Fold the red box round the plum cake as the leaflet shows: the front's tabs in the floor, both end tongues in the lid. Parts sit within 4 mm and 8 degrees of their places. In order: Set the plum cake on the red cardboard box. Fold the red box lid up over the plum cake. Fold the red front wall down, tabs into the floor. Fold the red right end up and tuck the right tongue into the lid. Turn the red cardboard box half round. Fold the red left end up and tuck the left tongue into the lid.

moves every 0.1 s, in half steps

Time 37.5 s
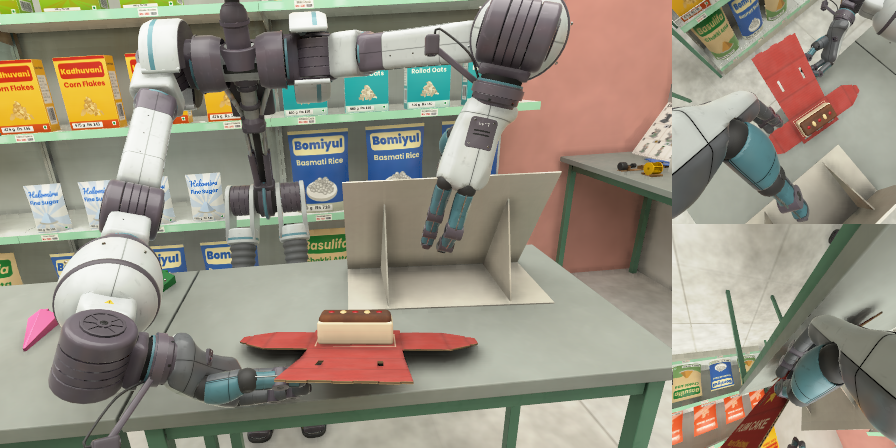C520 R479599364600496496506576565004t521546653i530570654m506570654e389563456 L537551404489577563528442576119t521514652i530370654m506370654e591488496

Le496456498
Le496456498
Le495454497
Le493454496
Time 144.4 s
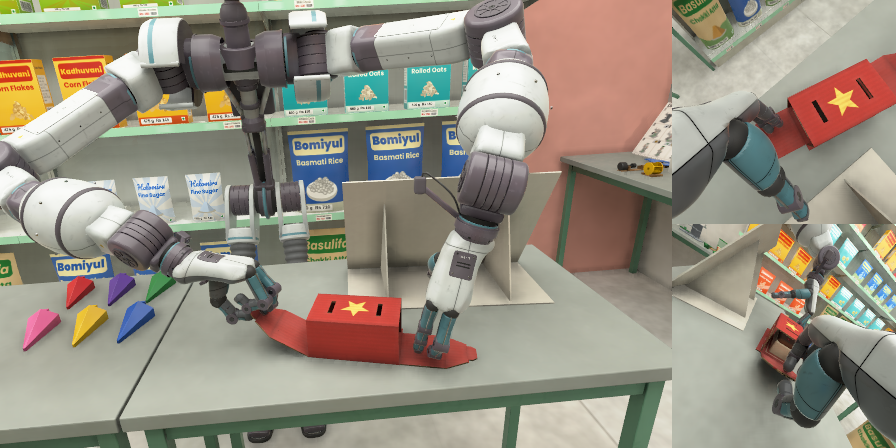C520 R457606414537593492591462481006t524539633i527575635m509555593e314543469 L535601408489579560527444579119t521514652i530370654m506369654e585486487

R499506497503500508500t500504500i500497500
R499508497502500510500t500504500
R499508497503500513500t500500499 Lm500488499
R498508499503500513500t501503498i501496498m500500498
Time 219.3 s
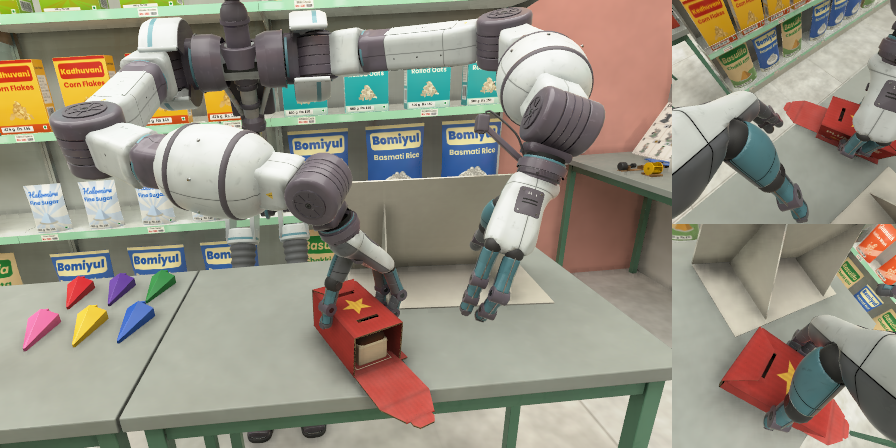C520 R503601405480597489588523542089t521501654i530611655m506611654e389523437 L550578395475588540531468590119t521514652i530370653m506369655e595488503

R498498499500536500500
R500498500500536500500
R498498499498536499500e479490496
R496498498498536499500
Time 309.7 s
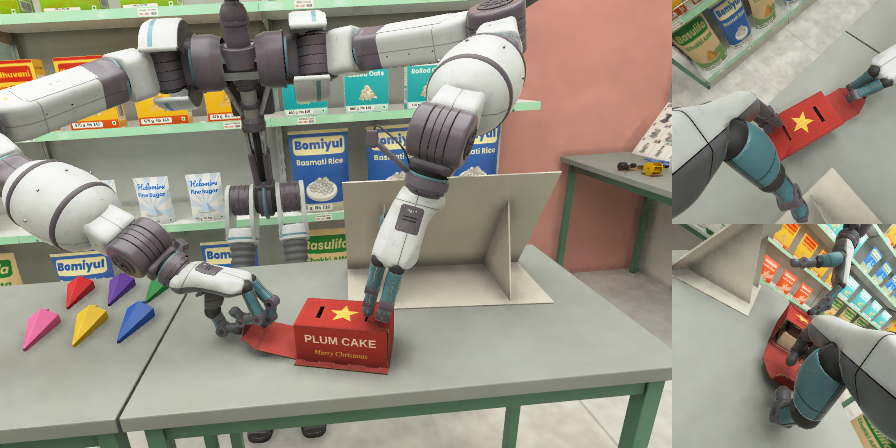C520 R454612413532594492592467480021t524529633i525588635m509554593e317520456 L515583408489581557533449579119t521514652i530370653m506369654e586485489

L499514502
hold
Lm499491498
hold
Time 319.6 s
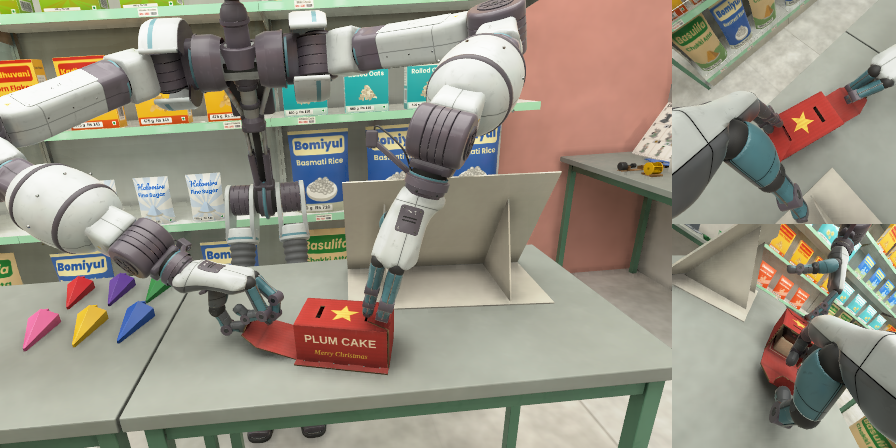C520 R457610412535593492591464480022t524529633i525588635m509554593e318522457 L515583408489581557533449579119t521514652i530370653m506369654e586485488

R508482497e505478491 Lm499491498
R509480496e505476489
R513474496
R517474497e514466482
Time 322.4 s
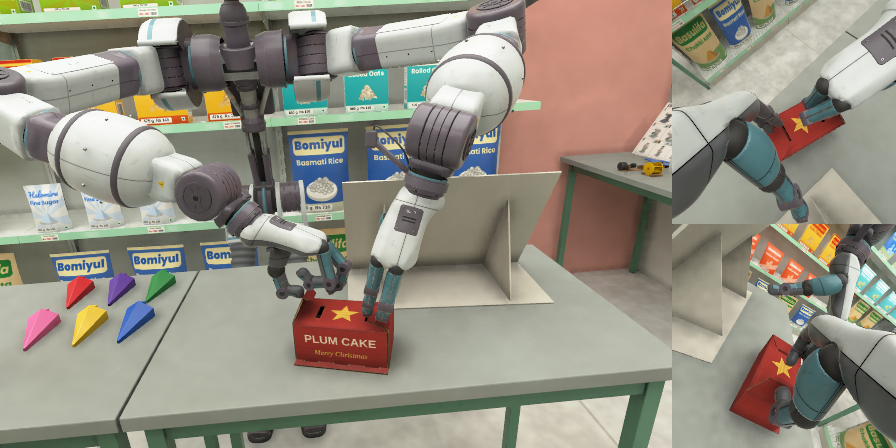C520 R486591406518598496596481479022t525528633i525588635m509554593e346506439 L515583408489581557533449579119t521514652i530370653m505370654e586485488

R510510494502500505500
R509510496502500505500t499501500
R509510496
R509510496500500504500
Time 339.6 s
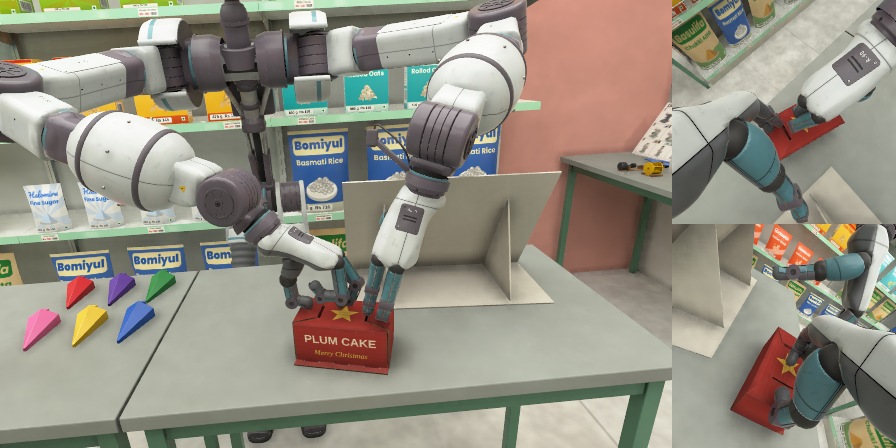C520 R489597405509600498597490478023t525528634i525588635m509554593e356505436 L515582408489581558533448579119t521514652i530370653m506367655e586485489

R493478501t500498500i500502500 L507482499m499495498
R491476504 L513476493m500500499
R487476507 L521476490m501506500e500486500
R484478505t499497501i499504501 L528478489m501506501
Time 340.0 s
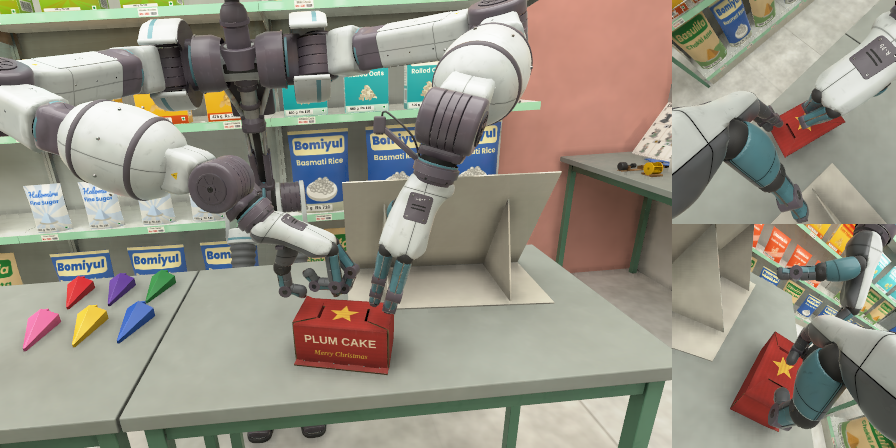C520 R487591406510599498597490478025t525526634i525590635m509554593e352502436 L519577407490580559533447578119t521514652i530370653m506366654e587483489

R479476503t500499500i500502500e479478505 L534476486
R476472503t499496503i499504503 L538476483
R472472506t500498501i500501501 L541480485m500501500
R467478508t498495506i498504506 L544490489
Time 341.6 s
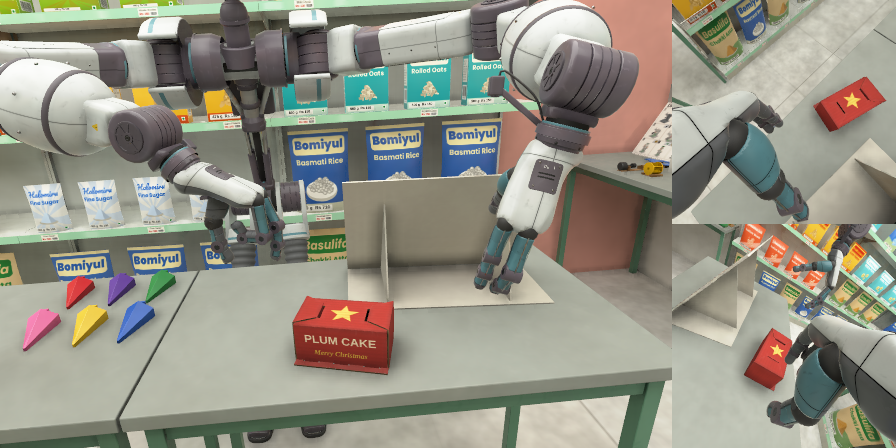C520 R458571412510599497597490478045t522513652i521603653m509554593e323489448 L557566396489580559533447578119t521514652i530370653m506369654e589483492

R477492506t501493501i500507501e481490511 L525500495
R486496502t502490501i500510501 L515500497e497494496
Rt500489500i500510500
R500500500t499488500i500511500
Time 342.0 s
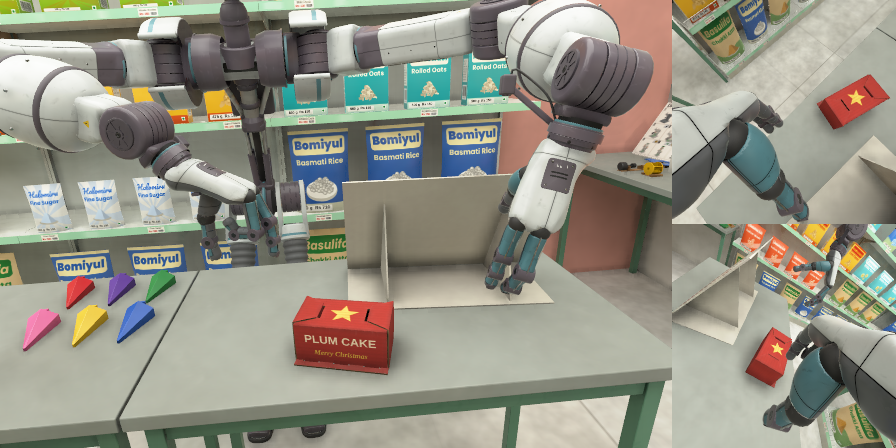C520 R455570412510599498597490478062t522502653i521615654m509554593e320488450 L560565395489580559533447578119t521514652i530370653m506369654e588483492

Rt499489500i500509501
Rt500490500i501506500
Rt500491499i500509498
R500500500i500507498
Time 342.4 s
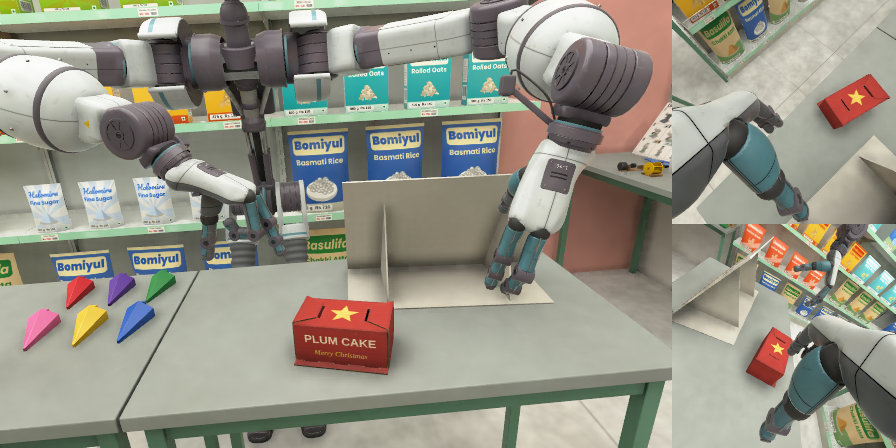C520 R455570412510600498597490478082t521488652i522627654m509554593e320488450 L560566395489580559533447578119t521514652i530370653m506369654e588483492

Rt500497499
hold
R500500500
hold
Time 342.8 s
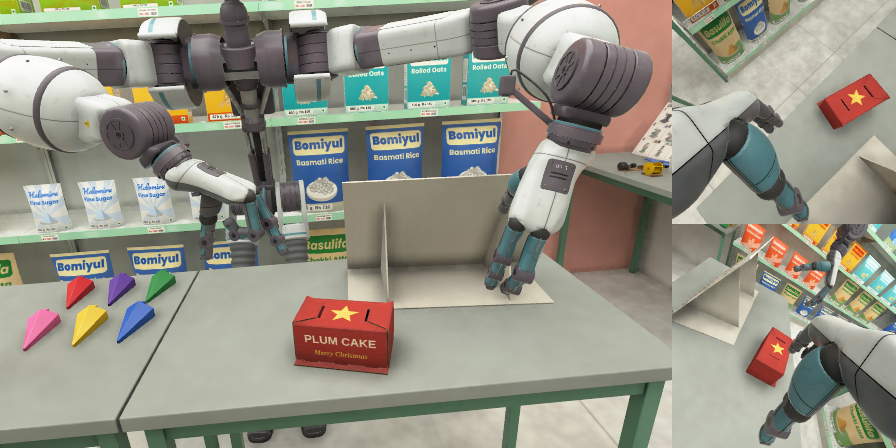C520 R455570412510600498597490478085t522486652i522629653m509554593e320488450 L560566395489580559533447578119t521514652i530370653m506369654e588483492

hold
hold
hold
hold
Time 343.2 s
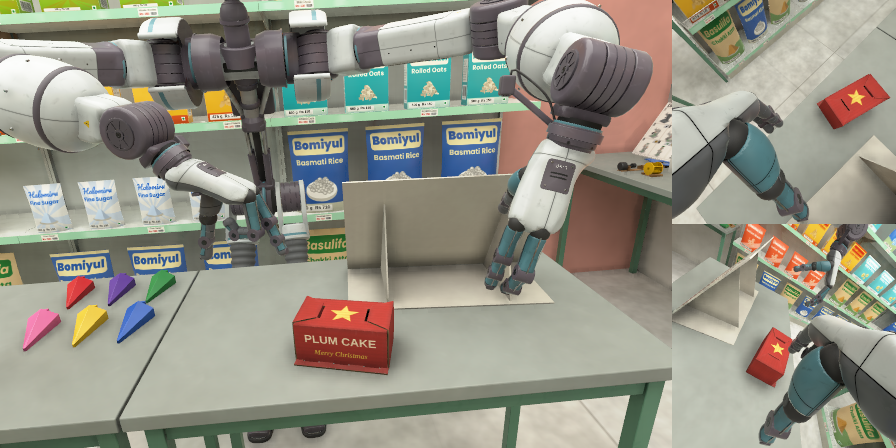C520 R455570412510600498597490478085t522486652i522629653m509554593e320488450 L560566395489580559533447578119t521514652i530370653m506369654e588483492

hold
hold
hold
hold
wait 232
done
